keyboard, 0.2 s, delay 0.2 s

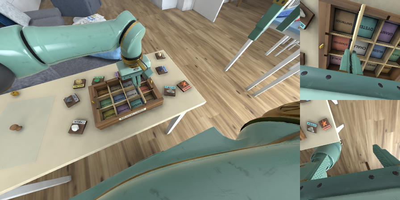R 337 143 312, 0 100 0, 92 0 40, 110. L -59 349 285, -1 100 1, -91 0 -41, 4. Base. Camera 1228, 0 86 50, 100 0 0

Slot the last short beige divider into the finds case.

L> a2 f5 x4
